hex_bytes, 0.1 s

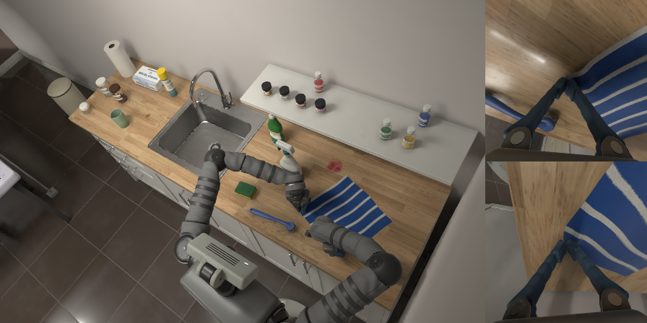R 44 1601 550, 24 97 -6, 26 -1 97, 1. L -103 1603 775, 0 100 0, 97 0 -24, 1. Camera 2527, -19 81 55, 97 23 0

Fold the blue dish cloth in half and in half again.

7F47F97B48047FF83AFFF7FC7F97BA7FA8047B9F60
